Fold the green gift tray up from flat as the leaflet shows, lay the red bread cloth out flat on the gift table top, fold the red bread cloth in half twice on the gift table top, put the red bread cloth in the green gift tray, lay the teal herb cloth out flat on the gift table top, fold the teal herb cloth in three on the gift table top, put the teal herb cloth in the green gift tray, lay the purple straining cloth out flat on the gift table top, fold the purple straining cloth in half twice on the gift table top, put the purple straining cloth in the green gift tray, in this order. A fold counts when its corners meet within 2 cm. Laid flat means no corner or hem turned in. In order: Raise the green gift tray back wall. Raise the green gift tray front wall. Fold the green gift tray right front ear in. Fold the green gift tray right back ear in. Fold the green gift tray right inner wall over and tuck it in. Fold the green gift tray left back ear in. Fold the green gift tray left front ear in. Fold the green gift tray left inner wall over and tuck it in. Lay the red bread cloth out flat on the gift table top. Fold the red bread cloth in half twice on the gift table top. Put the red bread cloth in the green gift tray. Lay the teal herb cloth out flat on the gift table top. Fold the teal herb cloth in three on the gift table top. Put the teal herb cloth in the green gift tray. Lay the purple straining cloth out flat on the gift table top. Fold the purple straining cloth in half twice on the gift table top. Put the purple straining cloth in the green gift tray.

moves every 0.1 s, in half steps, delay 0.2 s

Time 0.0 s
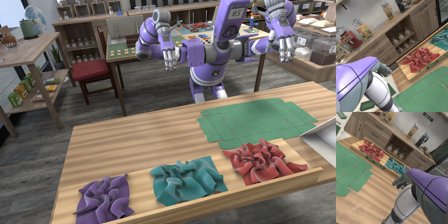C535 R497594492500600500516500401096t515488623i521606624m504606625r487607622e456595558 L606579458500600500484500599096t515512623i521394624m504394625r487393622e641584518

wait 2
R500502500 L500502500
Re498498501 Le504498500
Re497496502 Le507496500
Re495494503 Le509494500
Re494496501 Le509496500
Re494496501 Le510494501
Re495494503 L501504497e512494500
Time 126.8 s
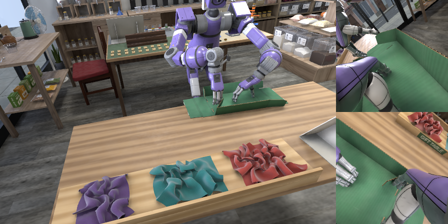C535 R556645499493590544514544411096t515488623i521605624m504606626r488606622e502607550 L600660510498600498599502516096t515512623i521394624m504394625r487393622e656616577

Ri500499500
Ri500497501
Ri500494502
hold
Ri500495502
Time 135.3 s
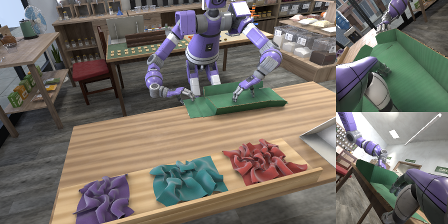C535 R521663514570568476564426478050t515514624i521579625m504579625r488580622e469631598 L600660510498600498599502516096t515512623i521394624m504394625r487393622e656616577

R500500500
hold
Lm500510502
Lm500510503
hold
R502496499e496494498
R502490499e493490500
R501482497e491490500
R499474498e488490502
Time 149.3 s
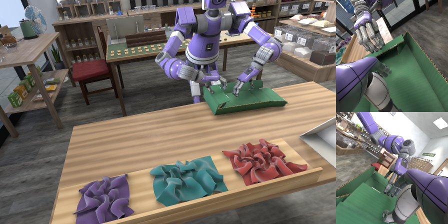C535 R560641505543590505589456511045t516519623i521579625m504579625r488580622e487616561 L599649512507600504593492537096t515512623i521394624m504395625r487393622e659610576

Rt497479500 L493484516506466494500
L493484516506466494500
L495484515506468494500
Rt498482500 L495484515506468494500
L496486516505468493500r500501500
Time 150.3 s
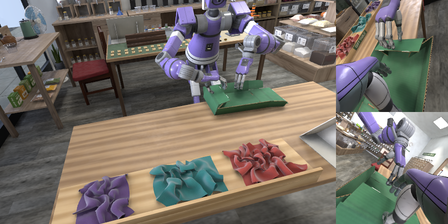C535 R560641505543590505589456511048t516516623i521579625m504579625r488580622e487616561 L596639522511597519552478582096t515512623i521395624m504394626r487394622e661607576

L494512506506468499500e493502495
Rt498487500 L494516506506468499500
Rt498487500 L496516505506468499500r500499500
Rt499488500 L494516506506468499500
Rt499489500 L494516506506468499500
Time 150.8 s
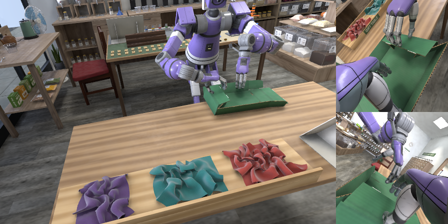C535 R560641505543590505589457511047t516517623i521579625m504579625r488580622e487616561 L594639525507596526528473592096t515512623i521395624m504394626r487394622e658607574

R497516499 L496516505506468499500
Rt499490500 L497514506506468499500i500499500
Rt499490501 L495514507504468500500
Rt499491501 L496522505504474500500
Rt499492501 L498534501
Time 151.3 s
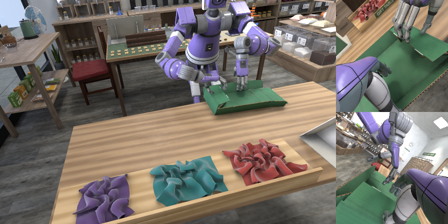C535 R560641504543590505589457511047t516517621i521579625m504579625r488580622e487616561 L593643527499595533499467595096t515512623i521395624m504394626r487393622e654610573

Rt499492501 L500542500
Rt499492501 L502546499
Rt499493501 L499536498500500500500
L499522498
L501512497503500501500
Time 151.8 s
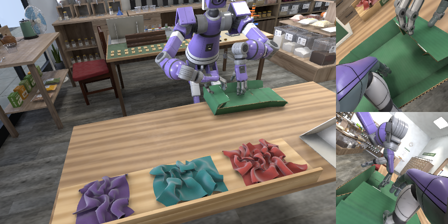C535 R560641504543590505589457511046t516518621i521579625m504579625r488580622e487616561 L592652529495594535485465592096t515512623i521394624m504394626r487393622e653615575

Rt499493502 L502510499505500501500
L500512500
L498516501507500500500m499498500
L499518503e499498498
Rt500491502 Lm500496500
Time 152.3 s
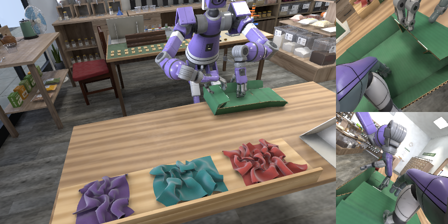C535 R559641505543590505589457511045t516519621i521579625m504579625r488580622e487616561 L592655528494593535485464592096t515512623i521394624m504396625r487393622e653616576

hold
Rt499490502 Lm500495501
Rt499489502 Lm500494501
R502512499
R512498500500500493500t499488502 Lm500493501
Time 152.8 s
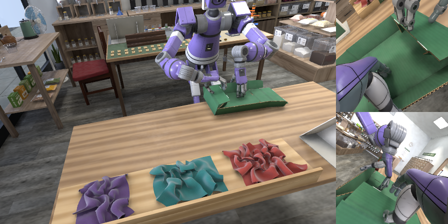C535 R560641505543590505589457511045t516519622i521579625m504579625r488580622e487616561 L592655528494593535485464592096t515512623i521394624m504396624r487393622e653615575

R523480503503500485500t499488502
R514472501504500479500t499491501 Lm500492501
R496472498503500477500
R474472494502500476500t500503500 Lm500490500
R456472491504500475500t501505500
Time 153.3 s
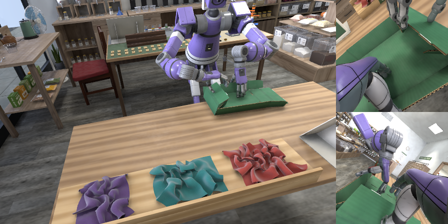C535 R563637505551586506585449510059t514506625i521579625m504579625r488580622e488617561 L592655528495594535485465592096t515512623i521394624m504397625r487393622e653615575

R438480489505500476500t501506500 Lm500489499
R428490486502500480500t501506500
R423504486503500485500t500505500 Lm501488499
R426514487503500489500t500502500i500501500m500502500r500501500e490490499
R428514486501500495500e490482494 Lm501487499
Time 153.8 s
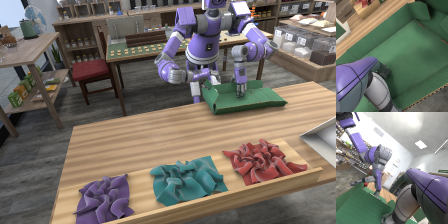C535 R553630504566575508574434509054t515510625i521579625m504579625r488580622e485618564 L592655528494594535485465592096t515512623i521394624m504396626r487393622e653615575

R429508485t500499500i500502500m500502500r500502500
R428502486500500500500i500502500 Lm500486498
R432502486m500501500
R456502488
R483502494 Lm500485497
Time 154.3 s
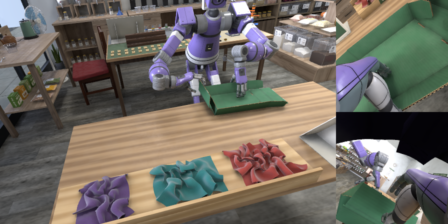C535 R531632500572569509569428508054t515513625i521581625m504581625r488582622e483614562 L592655528495594535485465592096t515512623i521394624m504396626r487393622e653615575

hold
Lm501484497
hold
hold
Lm501484497
L501518502m500483497
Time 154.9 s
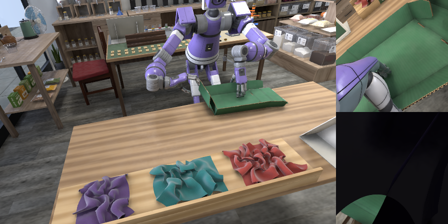C535 R525632499571570509569428508054t515512625i521582625m504582625r488582622e484611560 L592655528495594535485465592096t515512623i521394624m504395626r487393622e653615575

hold
hold
Lm500482496
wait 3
Lm501482496
Lm501481496
hold
R502504496 Lt500497501i500503501m501484496r500503500
R504512495 L502518496510500501500m500485496
R505522497499500503500t500501500i500499500 L503518494513502502500t500495501i500506501m500495499r500503500
R505526497m500499500 L502518492514502504500t500494501i500503501m500499500r500507500
R507526496499500503500m500500501r500499500 L502518492514500504500t500484503i500507502m500502501r500506500
R507526496t500505499i500497500m500499500 L502518492513500502500t501471503i500513503m500505502
R505526497500500504500t500501500i500499500 L503518494513500502500t502457500i500520502m500508501
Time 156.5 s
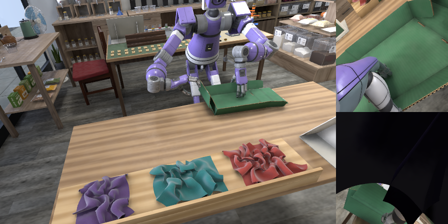C535 R525635499570570508570429509054t515513625i521581625m504582625r488582622e485612560 L592655527495593537485462591096t515510623i521399625m504398624r488397622e652615574

R503526498m500498500r500499500 L503518494513500502500t502455496i500523501m500508500
R503522498m500499500 L502518496513502502500t502462494i500521501m500510500r500501500
R502516496 Lt502468490i500518495m500514499r500506500
Lt502471488i500523492m500526497r500512500
Lt500484494i500514494m500519498r500517501
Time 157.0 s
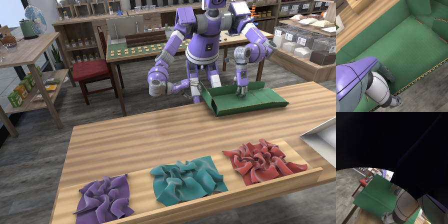C535 R527641499569572508571431509051t515514624i521580625m504580625r488581622e487613559 L592655525493590543486456589045t516476626i520423628m504409625r487402621e650614573

Lt499499500i500501499m500509499r500518501
Lt498506502i500496501m500499501r500518500
Lt498506502m500499501r500518500
R501498502 Lt499505502i500496502m500499501
Lt499505502
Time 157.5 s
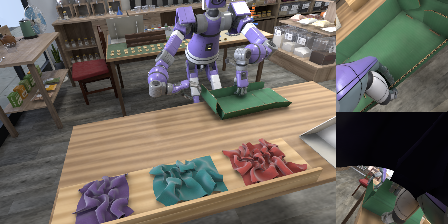C535 R527643499569572508572431509051t515514625i521580625m504580625r488581622e488613559 L593657525493589546486454588009t517460621i520439623m504432624r487424622e650615573

hold
Lt500503501r500502500
hold
hold
L499500505t500501500
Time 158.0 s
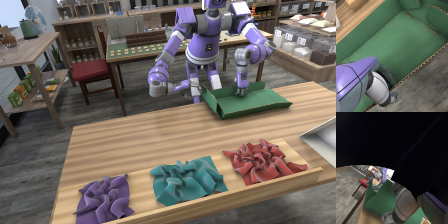C535 R527642499569572508572431509051t515514625i521580625m504580625r488581622e487613559 L593657525493588546487453587019t515467624i521435625m504431625r487437622e650615573

L497500515
L495500524
L496500525502502499500
L495502528
L497502527
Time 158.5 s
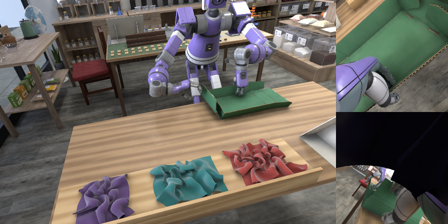C535 R527642499569572508572431509051t515514625i521580625m504580625r488581622e487613559 L592657528493589546486454588022t515469624i521434625m504431625r487438622e651615574

L498500520500502500500
hold
hold
L500500500500498500500
L500496496496494500500i501500500
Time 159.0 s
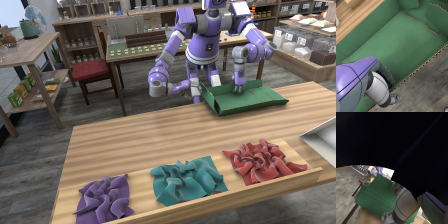C535 R527642499569572508572431509051t515514625i521580625m504580625r488581622e487613559 L592657533494589546488454588022t515470624i521434625m504431625r487438622e652617576

L500490488490492499500i500499500
L503488485487490498500t500501500m500499500r500499500
L503488485487490498500
L502490487490492499500t500502500i500499500m500498500r500498500
L500494493495496499500t500501500m500499500r500499500
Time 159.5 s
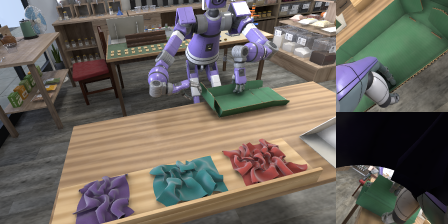C535 R527642499569572508572431509051t515514625i521580625m504580625r488581622e487613559 L592655531492591541483458589022t515470624i521434625m504431625r487438622e652616576

L500496496t500508500i500494500m500494500r500492500
L500496496497500499500t500505500i500497500m500497500r500493500
L501496495t500509500i500493500m500492500r500489500
L501496495497500499500t500512500i500489500m500489500r500487500
L501496497t500516500i500484500m500484500r500486500
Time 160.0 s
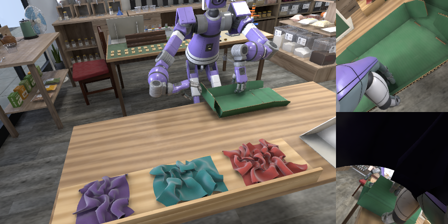C535 R527643499569572508572431509051t515514625i521580625m504580625r488581622e487613559 L592653528492593535479464591034t515476624i521429625m504426625r487431622e652616575

Lt500518500i500483500m500483500r500484500
Lt500518500i500483500m500482500r500482499
Lt500518499i500483499m500483500r500481499
Lt500514498i500487498r500488500
Lt500508499r500493500
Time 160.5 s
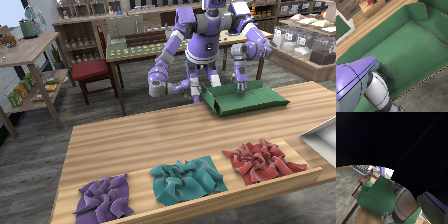C535 R527642499569572508572431509051t515514625i521580625m504580625r488581622e487613559 L592653528492594534479465591077t515498624i521408626m504405625r487409622e652615575

Lr500496500
Li500499500
hold
L500502500
L500506500502500499500
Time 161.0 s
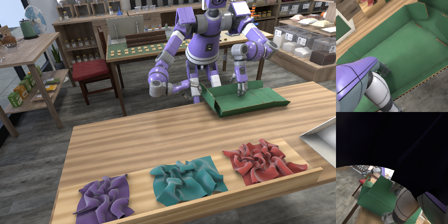C535 R527642499569572508572431509051t515514625i521580625m504580625r488581622e487613559 L592653528492594534479465591096t515512623i521394624m504393625r487394622e652615575

L500510500503500501500
L499510498503502501500
L501508497503500501500
L499508498503500501500
L500512500503500501500
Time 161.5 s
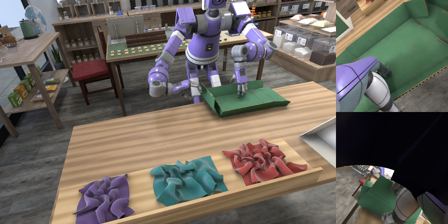C535 R527642499569572508572431509051t515514625i521580625m504580625r488581622e487613559 L592655528492593535479464591096t515512623i521394624m503394625r487394622e652616575

L499514503504500500500m501499501
L499516503505500501500
Lm501497501
hold
Lm502495501
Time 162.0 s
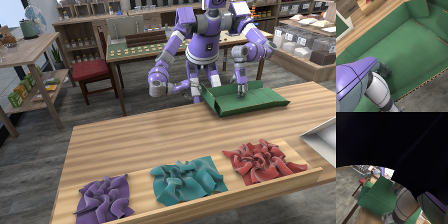C535 R527642499569572508572431509051t515514625i521580625m504580625r488581622e487613559 L592655527492593535479464591096t515512623i521394624m503397625r487394622e652616575

hold
Lt500498501i500502501m502497501r500502500
L498516501511500503500
L499516498513502502500t500496501i500505501m501502500r500504500
L499516498514502504500t500496501i500505501
L499516498512502505500t500491502i500507501m501502500r500505500
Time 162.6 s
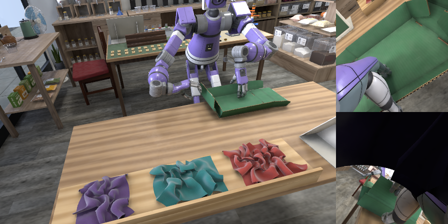C535 R527642499569572508572431509051t515514625i521580625m504580625r488581622e487613559 L592655526492593536478463590096t515510624i521396625m504398625r487396622e651616575

L497516499514502504500t500491502i500507501m501502500
L497518499i501506501r500505500
L497518499513500502500t501496501r500505500
L498518501513500502500t501496501i502505501m500501501r500505500
Lm500501501
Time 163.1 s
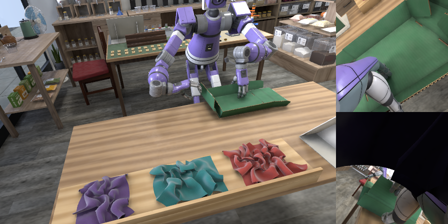C535 R527642499569572508572431509051t515514625i521580625m504580625r488581622e487613559 L592655525491591540480459589087t514503625i519401625m504401625r487402622e650615574

L498518508510502501500t500496501i502504501m500502501r500502500
L498518508m500501500
Li502504501
Lt500496500
Lt500497500i502503501
L497518506510502501500
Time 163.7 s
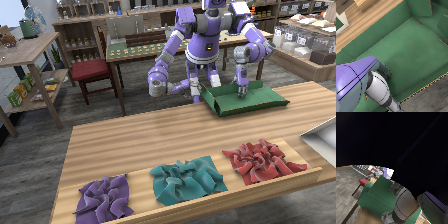C535 R527642499569572508572431509051t515514625i521580625m504580625r488581622e487613559 L592655524490590542480457588083t515501626i519403626m504404625r487407622e649615573

L499520505513502502500t500497500i502504500m500501500r500501500
L499520503514502501500i502505500
R499502498 L499520503514502501500t500496500
L498520504514502501500t500496500i502505501m500502500r500502500
L499520505514502504500t500495500r500503500
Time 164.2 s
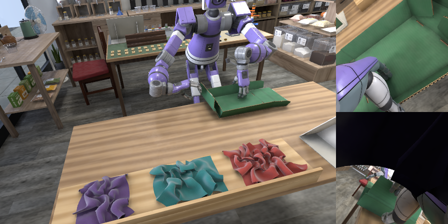C535 R527642499569572508572431509051t515514625i521580625m504580625r488581622e487613559 L593655523490589544480455587078t515498626i519406625m504405625r487408622e649614573

L499520505513502502500i502504501m500502500r500503500
L498520508t500496500i502504501
Li502504500m500502500r500502500
Lt500496500i502504500
Li502504500m500502500r500502500
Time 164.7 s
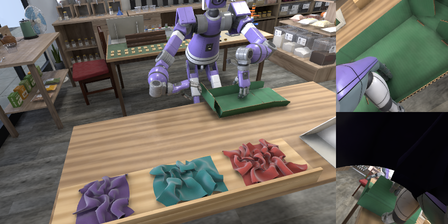C535 R527643499569572508572431509051t515514625i521580625m504580625r488581622e487613559 L593655522489588546480452586071t515495626i519409626m504408625r487411622e648614572

L498516508510500501500t500495499i501503500m500502500r500503500
L499514505510500501500i501503500m500502500r500504500
L500514504510500501500t500494499i500503500m500503500r500504500
L501512502510500501500i500503500m500503501r500505500
Lt500496500m500503501r500505500
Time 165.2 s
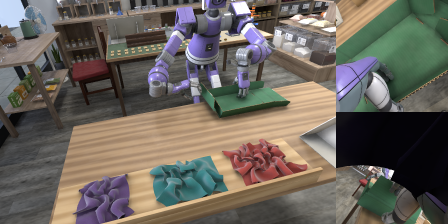C535 R527643499569572508572431509051t515514625i521580625m504580625r488581622e487613559 L592655523489587549481450584063t515492625i521416625m504412624r487414622e647614572

Lt500498500
Lt500499500i500499500
Lt500500501m499498500
Li500498500
R512502493500498500500 Lt500499500
R530504488 Lt500499500m500498501
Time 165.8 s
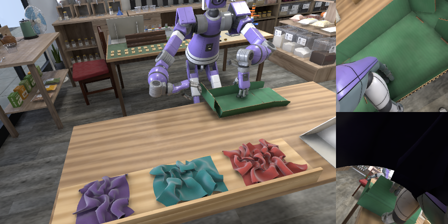C535 R527643499569572508572431509051t515514625i521580625m504580625r488581622e487613559 L593656522488585551481447583058t515492624i521419625m504417625r487420622e646614571

R543502491500498500500 Li500498501
R545494502 Lt500499500
R546490508
R545494511e488518519
R545498511
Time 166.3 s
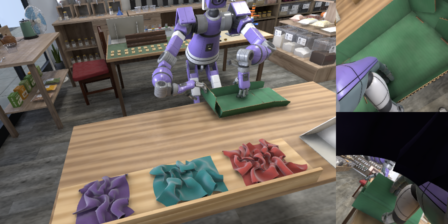C535 R535642498569572509571431510051t515514625i521580625m504580625r488581622e490614558 L593656522488585551481447583060t515494625i521420625m504417625r487420622e646614571

R545502511
R545508511500500500500
R544512509499500503500 Lt500499500
R533512506499500510500
R523514503497500515500i500502500
